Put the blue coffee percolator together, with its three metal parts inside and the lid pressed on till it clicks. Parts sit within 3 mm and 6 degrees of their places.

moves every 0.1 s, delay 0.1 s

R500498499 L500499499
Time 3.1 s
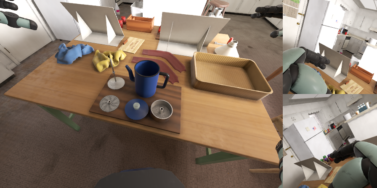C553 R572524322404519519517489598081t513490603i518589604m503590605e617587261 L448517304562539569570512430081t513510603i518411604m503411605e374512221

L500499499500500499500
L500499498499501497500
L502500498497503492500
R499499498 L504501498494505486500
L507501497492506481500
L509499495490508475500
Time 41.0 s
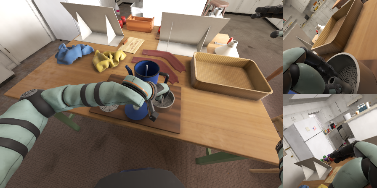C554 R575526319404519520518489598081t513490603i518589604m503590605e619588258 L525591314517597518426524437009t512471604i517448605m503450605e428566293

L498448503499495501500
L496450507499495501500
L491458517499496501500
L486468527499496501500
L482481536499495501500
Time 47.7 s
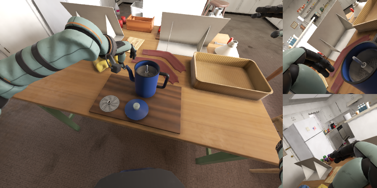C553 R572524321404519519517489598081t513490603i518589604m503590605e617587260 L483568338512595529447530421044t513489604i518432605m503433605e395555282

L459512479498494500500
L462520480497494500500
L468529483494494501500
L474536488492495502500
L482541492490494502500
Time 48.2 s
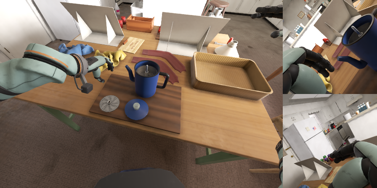C553 R572524321404519519517489598081t513490603i518589604m503590605e617587261 L465577329509596526456527415044t513489604i518432605m503433605e382557270

L490544495489494503500
L495546498488495504500
L498545499489495504500
L499541499493496503500
L500534499496498501500
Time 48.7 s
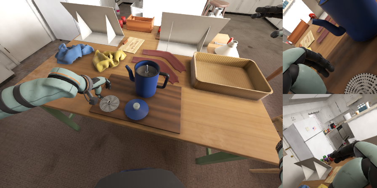C553 R572524322404519519517489598081t513490603i518589604m503590605e617587261 L459604326502600505465506407044t513489604i518432605m503433605e383568268

L500524499
L500515499
L499507499
hold
L500499499
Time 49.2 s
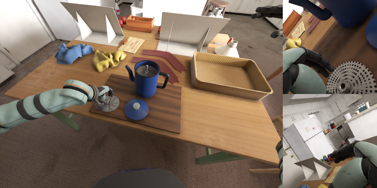C553 R572524321404519519517489598081t513490603i518589604m503590605e617587261 L459615326501600503466503406044t513489604i518432605m503433605e384573267

hold
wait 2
L499502499t500494500i500506500m500505500
L499507499t500488500i500511500m500511500
L499510499t500487500i500512500m500512500
L500510499t500489500i500512500m500512500
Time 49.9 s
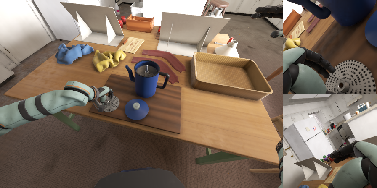C553 R572524321404519519517489598081t513490603i518589604m503590605e617587261 L459617326501600503466503406031t513482605i518439605m503439605e385575266

L500507499t500499500i500501500m501500500
L499505499t500495498i500503499m500501499
L499503499t500498500i500504500m500504500
Lt500497500i500504500m500504500
Lt500498501i500501501m500504501
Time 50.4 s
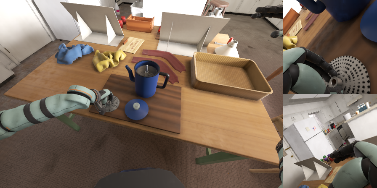C553 R572524321404519519517489598081t513490603i518589604m503590605e617587261 L459621326501600503466503406015t513474604i518447605m503447605e385577265

Lt500499500i500501500m500499500
Lt501494498i500504498m500500499
Lt501490496i499508497m500502498
hold
Lt501490497i499508498m500503499
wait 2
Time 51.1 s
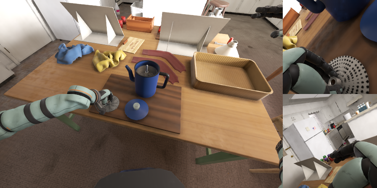C553 R572524321404519519517489598081t513490603i518589604m503590605e617587261 L459621326501600503466503406012t513472603i517448605m503448604e385577265

L500491499t500494499i500506499m500502500
L501481500i500505498
L507472504500501501500
L513465509500502501500t501493498
L516459510500504500500
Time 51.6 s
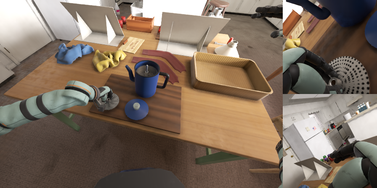C553 R572524321404519519517489598081t513490603i518589604m503590605e617587261 L460614327501600503465503406012t512473604i517449605m503449605e386573268

L514455509500505499500
L508452505500506499500
L503450501500506500500
L502449500500506500500
L505451502500506500500t501492497i500506498
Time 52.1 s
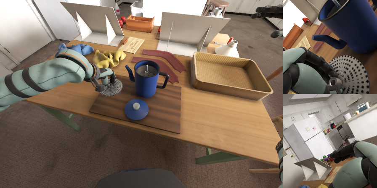C553 R572524321404519519517489598081t513490603i518589604m503590605e616587260 L466587331501600503455503411012t513473604i518448605m503448605e389556277

L514456507500506500500t501491497
L525463511500506500500i500507498m501503499
L534475515500506500500t501493498i500506499m501502499
L540485518501507499500
L543494519501507499500t501492498m500503499e542505523
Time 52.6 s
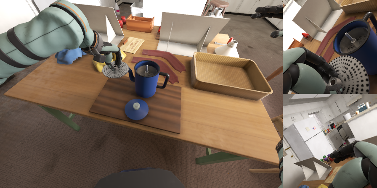C553 R572524321404519519517489598081t513490603i518589604m503590605e617587261 L479569337501600502445503416011t513472604i518449605m504448605e403547288

L543500519501506500500t501491498i499507498
L541503518501505500500t501489497i499508497m500504499
L537504516501503499500
L530506513501502499500
L522508510
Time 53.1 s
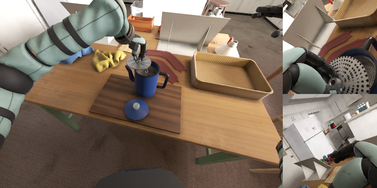C553 R572524321404519519517489598081t513490603i518589604m503590605e616587260 L500569346502600502438502422011t513472604i518449605m503449605e421548295

L513510506
L506510502
Lt501491497i499505498m500503498
L499501499t501493498i499504499
L499499499
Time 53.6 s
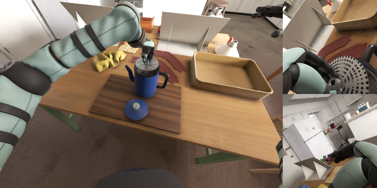C554 R575525319404519520518489598081t513490603i518589604m503590605e619588258 L510575348502600502436503423011t513472604i518449605m503449605e431552295

Lm500502499
Lt500493498
hold
L499499498
L499500498500500499500
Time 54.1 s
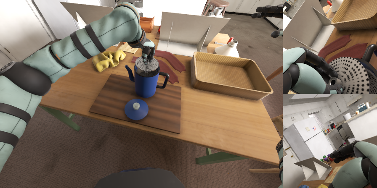C554 R575525319404519520518489598081t513490603i518589604m503590605e619588258 L510575348502600503436503423011t513472604i518448605m503449605e431552295

L499500498
L499500499
L499501499
L499503498
L499505498
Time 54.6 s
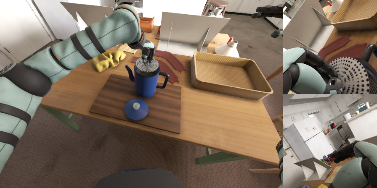C554 R575525319404519520518489598081t513490603i518589604m503590605e619588258 L510576348503600502436504423011t513472604i518448605m503449605e431553295

L499505499
L499505499
L499505499
L499505499
L499506498
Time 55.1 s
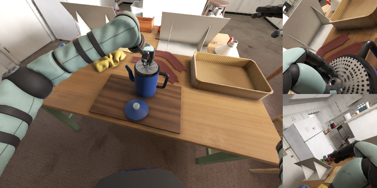C554 R575525319404519520518489598081t513490603i518589604m503590605e619588258 L510580348503600502437504423011t513472604i518448605m503449605e431555295

L499508498
L499509499
L500510499
L500508499
L499505498
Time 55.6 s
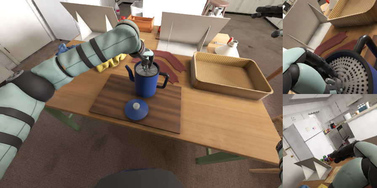C554 R575525319404519520518489598081t513490603i518589604m503590605e619588258 L511586348503600502437504423011t513472604i518449605m503449605e431559294

hold
L499499499
hold
hold
Lt499495499i500504499m500501500
Lt500498500i500501500
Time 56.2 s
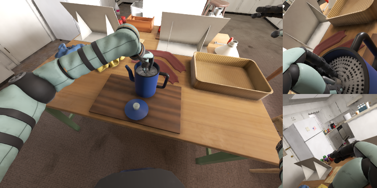C554 R575525319404519520518489598081t513490603i518589604m503590605e619588258 L510587348503600502437504423012t513473604i518448605m503448605e430559294

Lt500501500i500499500m500499500
Lt500501500i500499500m500499500
Lt500502500i500498500m500498500
Lt500502500i500497500m500497500
Lt500503500m500497500
Lt500503500m500498500
Lt501503500
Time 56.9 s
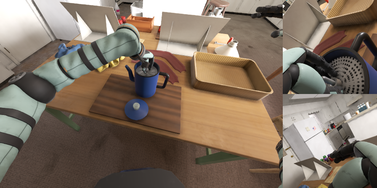C554 R575525319404519520518489598081t513490603i518589604m503590605e619588258 L510587348503600502436504423019t513476604i518445606m503445605e430559294

hold
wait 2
L499489498t500506500i500494500m500495500
L499477498t500514499i500489499m500489500
L498467496500500499500t499516500i500484500m500484500
L496461491502500498500t499517500i500483500m500483500
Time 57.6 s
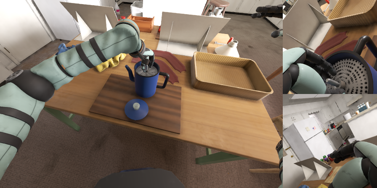C553 R572524321404519519517489598081t513490603i518589604m503590605e616587260 L507579349503600503437504422035t513485604i518437605m503438605e427553296

L491468477507500496500t499511500
L485480463512500494500t500506500
L482491455512500493500
L482500454511500493500
L484512457509500495500
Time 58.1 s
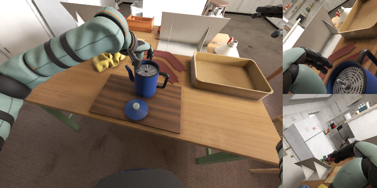C554 R575525319404519520518489598081t513490603i518589604m503590605e619588258 L505569334511598518438521425063t513498604i518423606m503424605e417554291

L486523461506501497500e477528484
L489533470503501498500
L492541479
L495545486498500500500
L497545492497500501500
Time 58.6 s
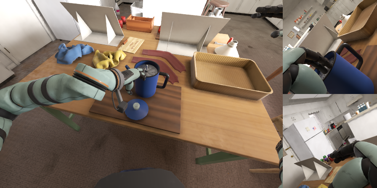C554 R575525319404519520518489598081t513490603i518589604m503590605e619588258 L499586316518594528439533428063t513499604i518423606m503423605e404572281

L498541496
L499535497499500501500
L499526498
L499516499
L500507499
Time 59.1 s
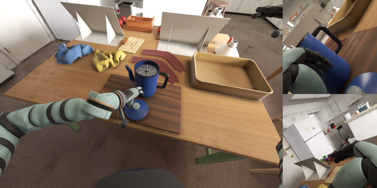C553 R572524321404519519517489598081t513490603i518589604m503590605e617587260 L495604317516595525439530426063t513499604i518423606m503423605e401582277

L499501499
hold
hold
L500504499t500496500i500502500m501503500
L500511499t500490500i500507500m501509500
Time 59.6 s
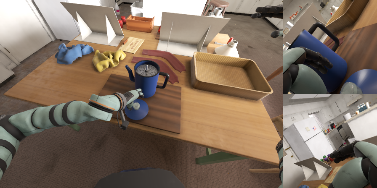C553 R572524321404519519517489598081t513490603i518589604m503590605e616587261 L495606317516595525439530426062t513498604i518423606m503424605e401584276

L499514499t500487500i500511500m500512500
L499515499t500487500i500511500m500512500
L500512499t500489500i500511500m500512500
L499509499t500490500i500512500m500511500
L499505499t500491500i500506500m500505500
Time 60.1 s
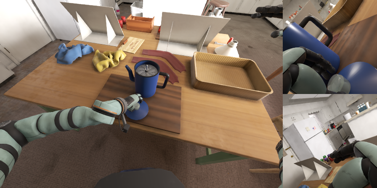C553 R572524321404519519517489598081t513490603i518589604m503590605e617587261 L495614317516595525439530426030t513482604i518439606m503440605e401588273

Lt500502500i500506500m500500499
Lt500496499i500505499m500503499
Lt501484495i499513496m500508498
Lt503471490i499520493m500511497
Lt503470488i499521492m501511496
Lt503469488i499521492m501512496
hold
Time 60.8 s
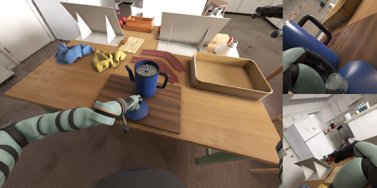C554 R575525319404519520518489598081t513490603i518589604m503590605e619588258 L498615315516595525439530427025t513480604i518442605m503442605e404589272

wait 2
L499492499
L499482499
L500468496t502476492i499517495m500510497e499481512
L500459493t502479493i499515495m500509497
L500453493t502476492i499516495
